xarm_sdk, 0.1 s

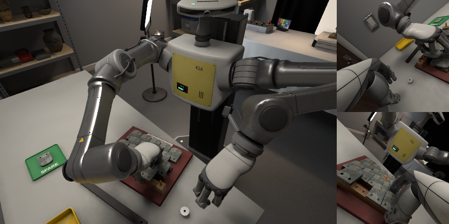R 551 125 67, -7 -2 -100, -99 -12 7, 63, tips 12 11 134, 26 90 135, 7 91 136, -11 43 71. L 527 330 127, 0 0 -100, -97 23 0, 35, tips 14 -25 134, 25 -76 135, 7 -77 135, -11 -43 71. Base. Camera 771 408 589, -58 -50 -64, -63 78 -4
right.set_servo_cartesian([550.6, 124.9, 66.8, 175.7, -0.4, -83.0])
right.set_gripper_position(519)
right.move_thumb(12.1, 11.1, 133.7)
right.move_index(26.2, 90.5, 135.5)
right.move_middle(7.0, 90.8, 135.5)
right.move_ring(-10.6, 43.5, 71.3)
left.set_servo_cartesian([527.0, 329.7, 127.0, 180.0, -0.3, -103.3])
left.set_gripper_position(290)
left.move_thumb(14.3, -24.9, 134.5)
left.move_index(25.4, -76.3, 135.3)
left.move_middle(6.7, -76.8, 135.3)
left.move_ring(-10.7, -43.4, 71.3)
base.move(0.0, 0.0, 0.0)

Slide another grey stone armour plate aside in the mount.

right.set_servo_cartesian([550.8, 125.2, 62.7, 175.7, -0.5, -83.0])
right.set_gripper_position(521)
right.move_thumb(12.6, 10.9, 133.8)
right.move_index(26.1, 89.9, 135.5)
right.move_middle(7.0, 90.4, 135.6)
left.set_servo_cartesian([526.7, 329.8, 127.1, 180.0, -0.3, -103.3])
left.set_gripper_position(295)
left.move_thumb(14.8, -24.9, 133.7)
left.move_index(25.4, -76.2, 135.3)
left.move_middle(6.6, -76.7, 134.5)
left.move_ring(-10.7, -43.4, 71.4)
base.move(0.0, 0.1, 0.0)
